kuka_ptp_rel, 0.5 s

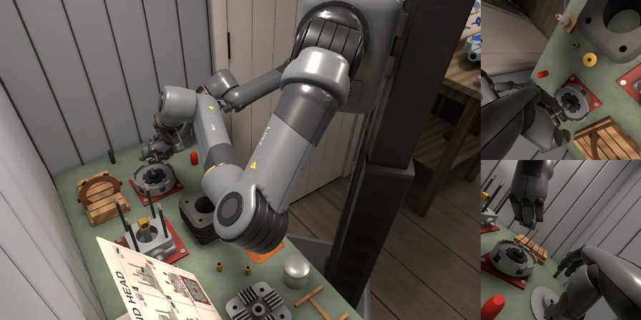R joints 3 33 -48 107 -9 -21 36, 505 -8 89, 39 31 -87, 68 54 50, 64, tips 17 6 124, 27 86 125, 6 87 125, -13 40 67. L joints 13 57 -46 132 26 -67 -68, 488 171 140, 76 27 -59, 24 73 64, 14, tips 17 -32 123, 25 -62 125, 6 -62 125, -13 -40 67. Torso joints 746. Base. Camera 69 783 743, 20 -72 -66, -97 -25 -2

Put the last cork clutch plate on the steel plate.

R: GRIP(63.8)
L: PTP_REL {A1 -3.97, A2 -5.10, A3 5.71, A4 -2.80, A5 -3.79, A6 2.20, A7 13.85}
